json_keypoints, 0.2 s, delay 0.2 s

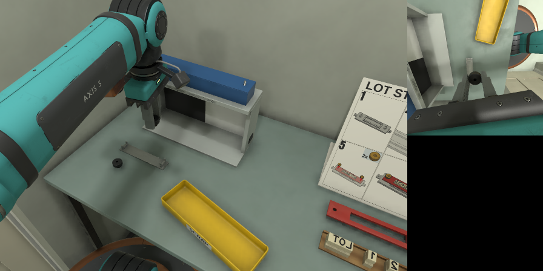R 311 9 206, 0 -1 -100, -100 -6 0, 27. Camera -112 -262 627, 68 24 -69, 34 -94 2
{"arm": {"points": [310.5, 10.3, 325.6, 333.9, 10.6, 205.6, 287.2, 7.9, 205.6]}}

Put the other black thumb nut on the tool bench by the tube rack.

{"arm": {"points": [286.2, 52.5, 248.0, 304.5, 51.2, 128.0, 267.6, 54.0, 128.0]}}
